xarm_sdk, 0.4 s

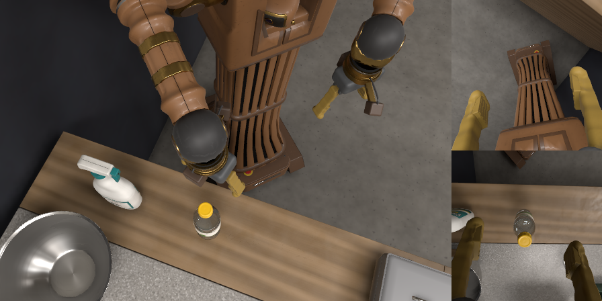R 472 -362 319, -6 9 -99, 85 52 0, 100. L 429 -37 280, 0 0 -100, 0 -100 0, 100. Camera 681 -442 970, -34 17 -93, 42 91 1
right.set_servo_cartesian([472.2, -362.2, 319.0, -180.0, -6.4, 121.6])
right.set_gripper_position(848)
left.set_servo_cartesian([429.1, -36.6, 280.5, -179.8, 0.2, 0.0])
left.set_gripper_position(850)

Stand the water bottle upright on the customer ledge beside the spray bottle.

right.set_servo_cartesian([439.9, -336.4, 330.8, -180.1, -0.6, 115.5])
left.set_servo_cartesian([428.9, -36.3, 280.5, -179.9, 0.0, 0.0])
